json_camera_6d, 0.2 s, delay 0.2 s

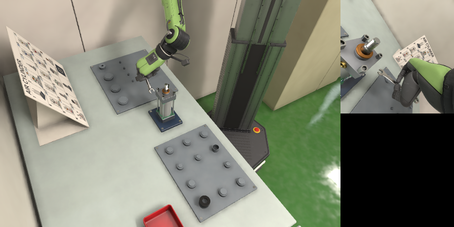R -101 -140 1089, -24 36 90, -84 40 -38, 0, tips 18 36 106, 19 55 108, 6 45 64, -10 42 58. Base. Camera 881, 3 -64 -77
{"arm": {"position": [-0.101, -0.140, 1.089], "rotation": [0.494, 0.846, -0.203, -0.837, 0.398, -0.377], "gripper": 0.000, "thumb": [0.018, 0.036, 0.106], "index": [0.019, 0.055, 0.108], "middle": [0.006, 0.045, 0.064], "ring": [-0.010, 0.042, 0.058]}, "base": [0.000, 0.000, 0.000]}

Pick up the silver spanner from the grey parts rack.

{"arm": {"position": [-0.110, -0.131, 1.119], "rotation": [0.488, 0.825, -0.284, -0.851, 0.376, -0.367], "gripper": 0.001, "thumb": [0.018, 0.039, 0.105], "index": [0.020, 0.051, 0.106], "middle": [0.006, 0.045, 0.064], "ring": [-0.010, 0.041, 0.058]}, "base": [0.000, 0.000, 0.000]}
